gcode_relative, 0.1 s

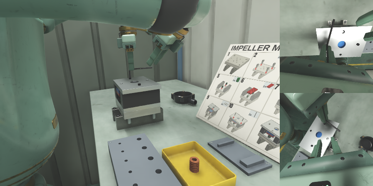R 487 92 227, -42 52 -74, 78 62 0, 30. L 426 178 204, 0 0 -100, -26 -96 0, 4. Base. Camera 265 -479 287, 26 92 -27, 95 -29 -7

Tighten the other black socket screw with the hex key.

T2 G91 G1 X-0.3 Y0.1 Z-0.6 A0.0 B0.0 C0.0 S0.0
